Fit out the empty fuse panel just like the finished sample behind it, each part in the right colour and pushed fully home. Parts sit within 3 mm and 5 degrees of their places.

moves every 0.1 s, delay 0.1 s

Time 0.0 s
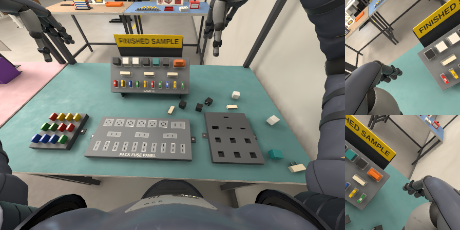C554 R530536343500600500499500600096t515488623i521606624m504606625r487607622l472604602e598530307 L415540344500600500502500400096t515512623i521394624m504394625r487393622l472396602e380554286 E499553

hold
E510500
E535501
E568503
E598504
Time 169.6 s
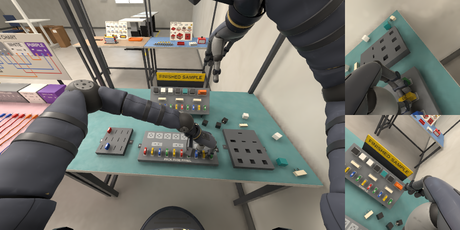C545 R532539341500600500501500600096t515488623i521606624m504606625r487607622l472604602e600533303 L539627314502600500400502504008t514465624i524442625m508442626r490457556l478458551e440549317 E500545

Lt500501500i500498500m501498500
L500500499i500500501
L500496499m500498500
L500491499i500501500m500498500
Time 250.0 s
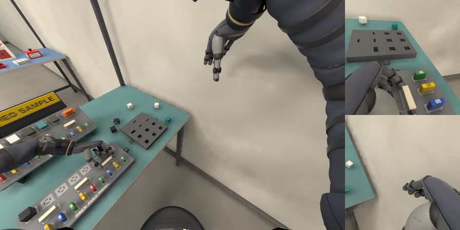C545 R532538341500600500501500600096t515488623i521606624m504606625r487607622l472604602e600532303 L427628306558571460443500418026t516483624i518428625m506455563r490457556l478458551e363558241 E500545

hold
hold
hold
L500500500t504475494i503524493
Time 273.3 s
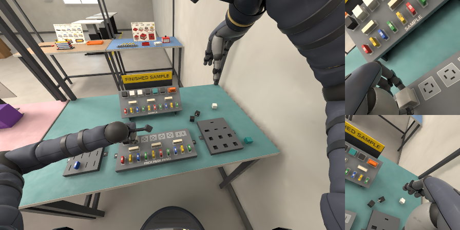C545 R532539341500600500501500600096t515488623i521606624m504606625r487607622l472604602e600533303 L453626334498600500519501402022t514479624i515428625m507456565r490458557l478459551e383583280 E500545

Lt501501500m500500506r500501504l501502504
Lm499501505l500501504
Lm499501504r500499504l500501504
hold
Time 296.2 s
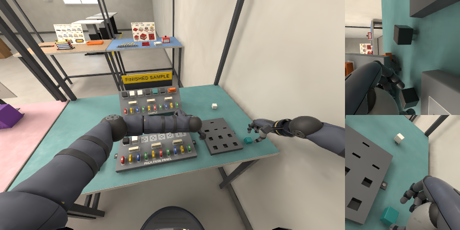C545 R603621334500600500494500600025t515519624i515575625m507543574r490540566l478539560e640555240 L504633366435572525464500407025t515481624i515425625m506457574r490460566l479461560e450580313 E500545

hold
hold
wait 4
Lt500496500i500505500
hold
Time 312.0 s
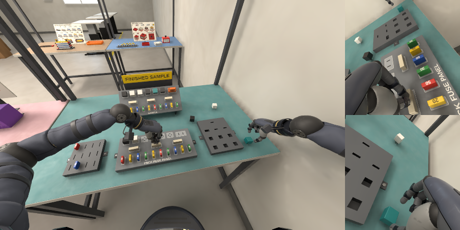C545 R603620334500600500494500600025t515519624i515575625m507543574r490540566l478539560e640555240 L481622327504599490405501468000t514458625i517449626m506456569r490459561l479460555e387581287 E500545

L499507500t503483493i503517493m500500497l500500498
L499508500r500499498l500500499
L499509500t504481492i503519492m500499499l500500499
L500512501500500501500t504482493r500499499
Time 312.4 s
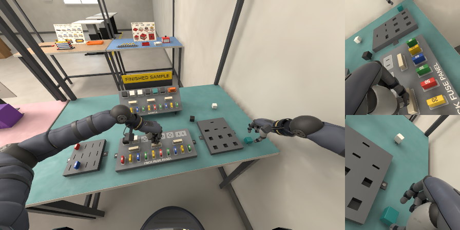C545 R603620334501600500494500600025t515519624i515575625m507543574r490540566l478539560e640555240 L481624327504599490405501468000t513457624i517449626m506456565r490458558l478459553e387582287 E500545

L500513501t504483493i503518492
Lt502496499i499504498m500500501l501500500
Lt502489496i500511495m500501503r500501502l501501502
Lt504479491i504523490m500501501r500501501l500500501
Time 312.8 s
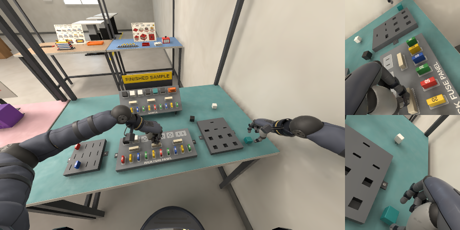C545 R603620334501600500494500600025t515519624i515575625m507543574r490540566l478539560e640555241 L481624328504600491405501468000t513457624i517448626m506455565r490458558l479459552e388582288 E500545

L499514500m500500499r500500499l500499500
L499512500m500500497l500499498
L499507500t503489497i502511496m500499498
L500500500499499500500t503490497i502510496m500500501r500500501l501500500
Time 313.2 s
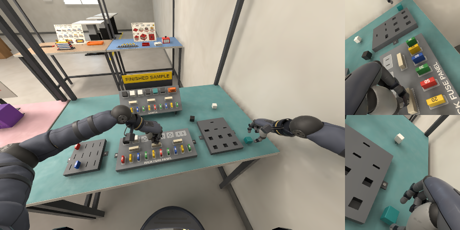C545 R603620334500600500494500600025t515519624i515575625m507543574r490540566l478539560e640555241 L481624328503600491405500468000t513457624i517449625m506456565r490458557l478459552e388582288 E500545

L501492500500497500500t503489496i502512495l500501501
L502485499501495500500t504483494i503517493
L506487497501490500500t505478491i504522490m500500499r500500499l500499500
L510495496500486500500m500500498r500499498l500499499
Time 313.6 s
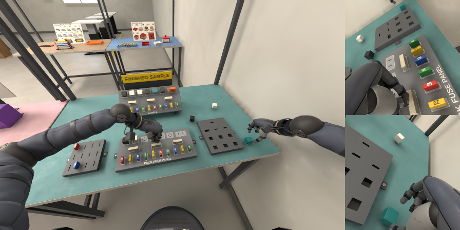C545 R603620334500600500494500600025t515519624i515575625m507543574r490540566l478539560e640555240 L482620326504600491407500462000t512457624i517449625m506456566r490458559l478460553e388581287 E500545

L512499496500484500500t505483493i504518492
L511499496501484501500t505484494i503517493
L511499496501484501500
L511498495501484500500t505483493i503518492
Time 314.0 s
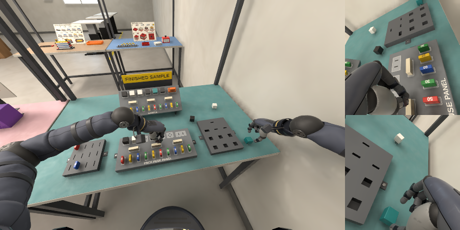C545 R603620334500600500494500600025t515519624i515575625m507543574r490540566l478539560e640555240 L487619325505600493419499442000t511457624i517449625m506456564r490457557l478458552e390583289 E500545

L511498495500484500500t505490496i502511496m500500501r500501501l501500501
L511499496500484501500t504490497i501510496m500500502r500501502l501501501
L512499497501484501500t505487496i501513495
L511499496501484501500t504484494i501515493
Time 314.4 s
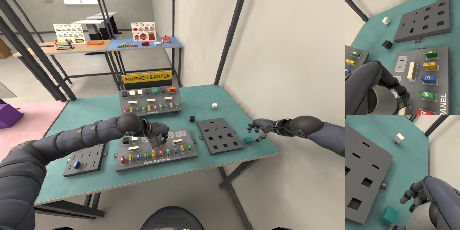C545 R603620334501600500494500600025t515519624i515575625m507543574r490540566l478539560e640555240 L492618323506600494435499424000t512458624i518450625m506456565r490458558l479459553e396586293 E500545

L511499495501484500500t504483493i502517492m500500499r500500499
L511499496501484500500t503489496i498511496m500500499r499500500e521506511
L512500496500484501500t505485493i498513493r500499499l500499500
L512502496500484501500i501514493m500500499r500499499l500499499
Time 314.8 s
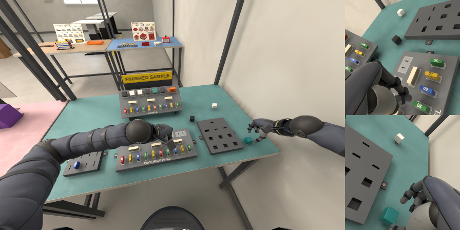C545 R603620334501600500494500600025t515519624i515575625m507543574r490540566l478539560e640555240 L497618321507600497456500410000t509450621i519455623m506456565r490458558l479459553e405590297 E500545

L512505496500484500500i502515492m500500498r500499498
L512506496500484500500l500500499
L511506496500486500500i503513493m500500498l500500499
L509505496500489501500i502512494
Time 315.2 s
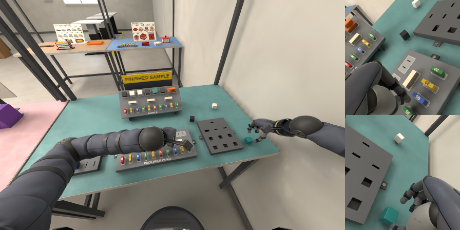C545 R603621334501600500494500600025t515519624i515575625m507543574r490540566l478539560e640555240 L502620320507600498479500402000t508449621i519458622m506455564r490457557l478459552e417595300 E500545

L507504497500492501500
L504502498500495500500
L502501499500497500500t507508504i498491503m500501503r500501502l501501502
L500500500m500501506r500502505l501502505
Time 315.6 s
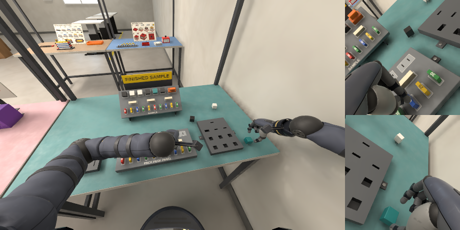C545 R602621334500600500494500600025t515519624i515575625m507543574r490540566l478539560e640555240 L504621319507600499489500401000t508449621i518458622m506455563r490457556l478459551e421597301 E500545

Lm500501508r500502507l501502506
Lt510483493i503515492m500500503r500500502l500500502
Lt510484493i503515493m500500499
L500501499500497500500t509492497i501506497m500501500r500500499l500499500
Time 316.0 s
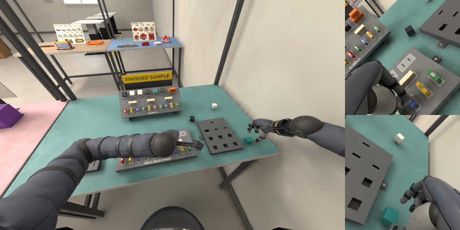C545 R603621334500600500494500600025t515519624i515575625m507543574r490540566l478539560e640555240 L505621319507600499490500401000t508451622i518457622m506456570r490459562l479460556e422597301 E500545

L500502499500495500500t508506502i499492502m500500502r500501503l500501502
Lt507512503i498485503r500502504l500502503
Lt507512503m500500502l500501503
Lm500501504r500500502
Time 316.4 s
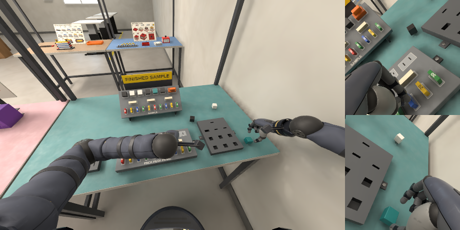C545 R603621334500600500494500600025t515519624i515575625m507543574r490540566l478539560e640555240 L505622318507600499494500400000t508453621i518455622m506456571r490460564l478461558e423598301 E500545

Li498489504
Lt506514503i497484504m500500502
Lt506517503i497481504
Lt506513502
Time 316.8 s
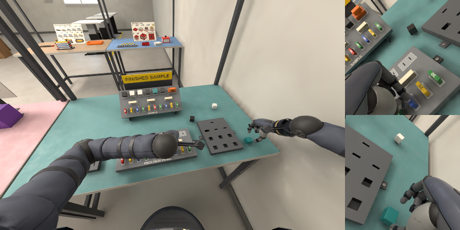C545 R603621334500600500494500600025t515519624i515575625m507543574r490540566l478539560e640555240 L505622318507600499494500400000t511462623i516445625m506457574r490460566l478461559e423598301 E500545

Lt502506501
hold
hold
hold
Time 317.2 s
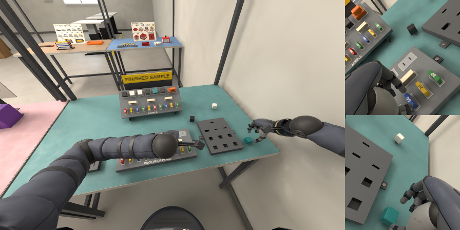C545 R603621334500600500494500600025t515519624i515575625m507543574r490540566l478539560e640555240 L505622318507600499494500400011t515471625i515436625m506456574r490460566l478461559e423598301 E500545

hold
Lt500494500i500505500
hold
Lt500494500i500506500
Lt501495499i501505499
Lt500499500i500502500
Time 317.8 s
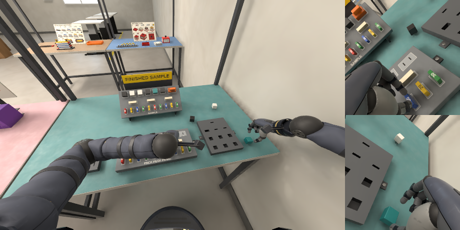C545 R603621334500600500494500600025t515519624i515575625m507543574r490540566l478539560e640555240 L505622318507600499494500400001t515465624i516442625m506456574r490460566l478461559e423598301 E500545

Lt500499500
hold
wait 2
L500500499500496500500
L499501499500492500500
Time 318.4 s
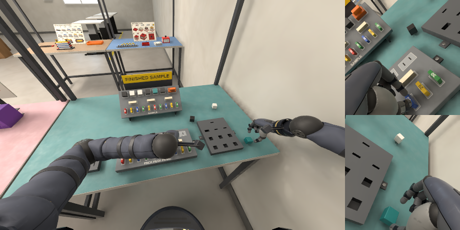C545 R603621334500600500494500600025t515519624i515575625m507543574r490540566l478539560e640555240 L505622318507600500497500400000t515464624i516442626m506456574r490460566l478461559e424598301 E500545

L499501499500490500500
L500500499500491500500
L500502500e505500502
L500505500500498500500e500499501
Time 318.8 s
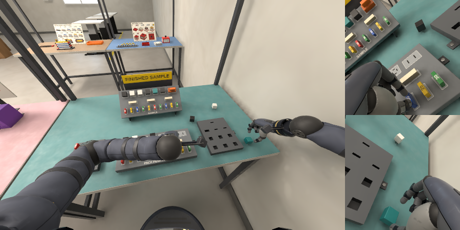C545 R602620334500600500494500600025t515519624i515575625m507543574r490540566l478539560e640555240 L504622318507600500508500400000t515464624i516442626m506456574r490460566l478461559e427600301 E500545

L500506500
L500509500
L499511500
L499514500
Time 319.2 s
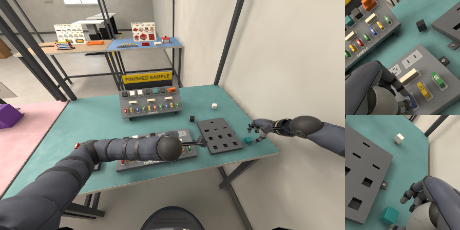C545 R603620334501600500494500600025t515519624i515575625m507543574r490540566l478539560e641555241 L505623319508600501509501400000t515464624i516443626m506456574r490460566l478461559e427600301 E500545

hold
hold
L500511500
L500508500
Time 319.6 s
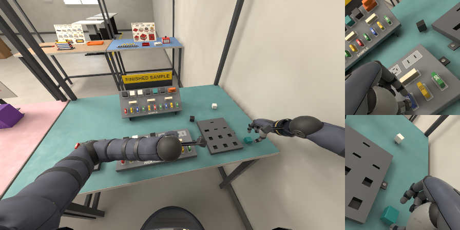C545 R603620334501600500494500600025t515519624i515575625m507543574r490540566l478539560e640555241 L505623319508600502509501400000t515464624i516443626m506456574r490460566l478461559e427600301 E500545

L500502500
L501497500
L505494501
L509493502
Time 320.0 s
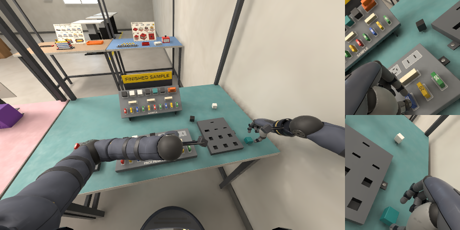C545 R603620334500600500494500600025t515519624i515575625m507543574r490540566l478539560e640555240 L505621318507600500509500400000t515464624i516442626m506456574r490460566l478461559e429599301 E500545

L512496502e511493507
L513499502e511491508
L512501503e509492507
L510502502e508493506
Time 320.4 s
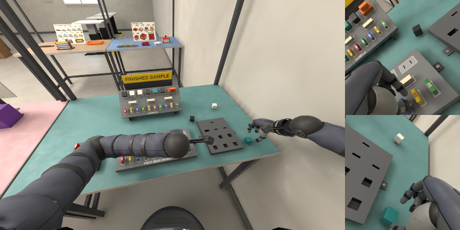C545 R603620334500600500494500600025t515519624i515575625m507543574r490540566l478539560e640555240 L511621319507600500509500400000t515464624i516442626m506456574r490460566l478461559e433597304 E500545

L507502501e505492505
L505501501e503493504
Le501495503
hold
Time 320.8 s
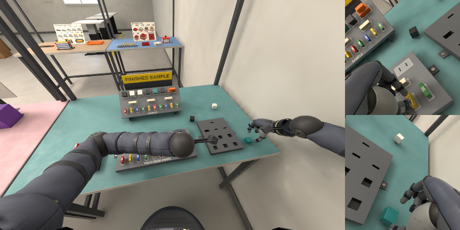C545 R603621334500600500494500600025t515519624i515575625m507543574r490540566l478539560e640555240 L513621320507600500509500400000t515464624i516442626m506456574r490460566l478461559e435594306 E500545

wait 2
L500501500
L500503500e498495503
L500504500e498492504
L499505500e498493503
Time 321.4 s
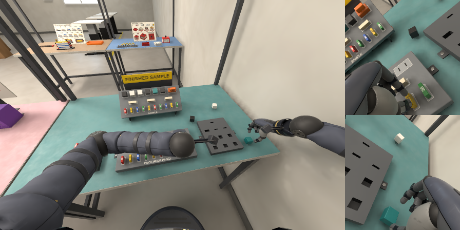C545 R603620334500600500494500600025t515519624i515575625m507543574r490540566l478539560e640555240 L513622320507600501509500400000t515464624i516442626m506456574r490460566l478461559e434592307 E500545

L500506499e498497501
L499509499
L499511500
L499514500
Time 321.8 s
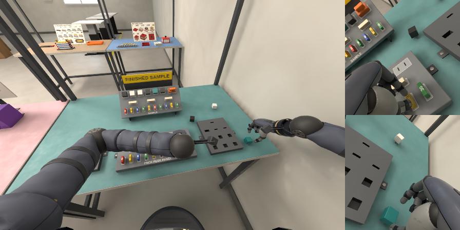C545 R603621334501600500494500600025t515519624i515575625m507543574r490540566l478539560e640555241 L513623320508600501509501400000t515463624i516442626m506456574r490460566l478461559e434591308 E500545

hold
hold
Lt500501500
hold
hold
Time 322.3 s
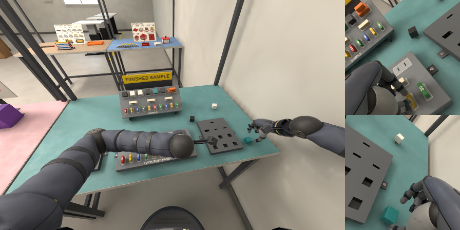C545 R603621334501600500494500600025t515519624i515575625m507543574r490540566l478539560e641555241 L514623321508600502509501400000t515464624i516443626m506456574r490460566l478461559e434591308 E500545

L499511500
L499508500
L499502500t500500501e500493504
L500497500e501484508
L504494501e505483508
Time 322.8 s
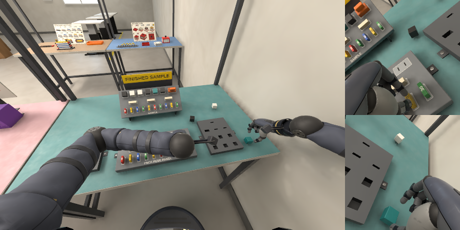C545 R603620334500600500494500600025t515519624i515575625m507543574r490540566l478539560e640554240 L513622320507600501509500400000t515464624i516443626m506456574r490460566l478461559e434590308 E500545

L509493501e509485507
L512496501e512488506
L513498502e513491505
L512501503e512495503
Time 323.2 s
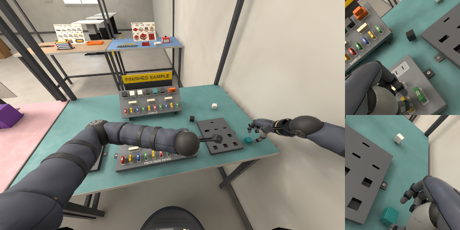C545 R603620334500600500494500600025t515519624i515575625m507543574r490540566l478539560e640555240 L518620321507600500509500400000t515464625i516442626m506456574r490460566l478461559e438583312 E500545

L511502502
L507502501
L504502501
L502501501
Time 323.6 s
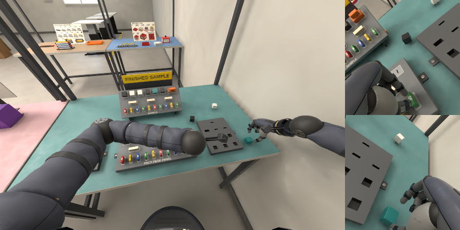C545 R603620334500600500494500600025t515519624i515575625m507543574r490540566l478539560e640555240 L521621322507600500509500400000t515464625i516442626m506456574r490460566l478461559e442582312 E500545

hold
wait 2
L500501499
L500502499
L500504500
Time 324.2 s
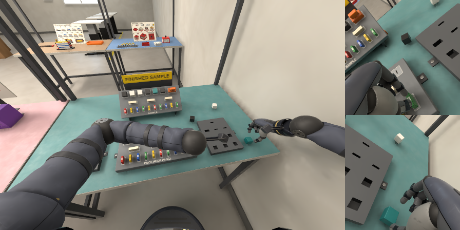C545 R603620334500600500494500600025t515519624i515575625m507543574r490540566l478539560e640555240 L522622322507600500509500400000t515464625i516442626m506456574r490460566l478461559e442583312 E500545

L500505500
L499507500
L499508500
L499511500t500500499
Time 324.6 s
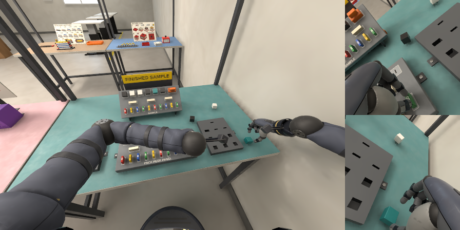C545 R603620334500600500494500600025t515519624i515575625m507543574r490540566l478539560e640555240 L522623322508600501509500400000t515464625i516443626m506456574r490460566l478461559e442584312 E500545

L499514500
hold
L499514500
hold
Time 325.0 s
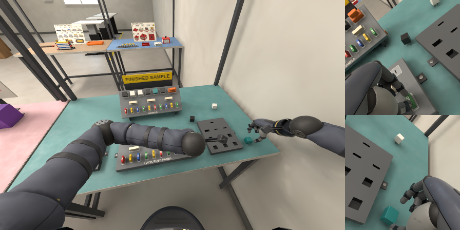C545 R603620334501600500494500600025t515519624i515575625m507543574r490540566l478539560e641555241 L522623323508600502509501400000t515465624i516443625m506456574r490460566l478461559e442584312 E500545

Li500501500
L499513499t500497499i500502499
L499507499t500501500i500499500
L499499499499501501500t500507500i499492500
L495491499499504500500t500511501i499488501
L490485500499508498500t500510500i499488500
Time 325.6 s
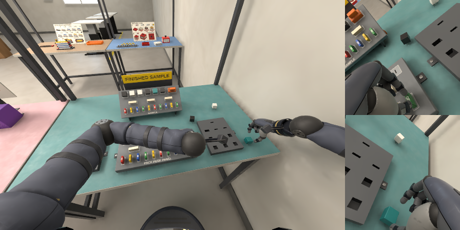C545 R602621334500600500494500600025t515519624i515575625m507543574r490540566l478539560e640555240 L521622321507600501508500400005t515468624i516440625m506456574r490460566l478461559e441583311 E500545

L486488500499511497500t500506500
L484493501499514496500e464491497
L483496501499515495500e460492494
L483497501499515495500
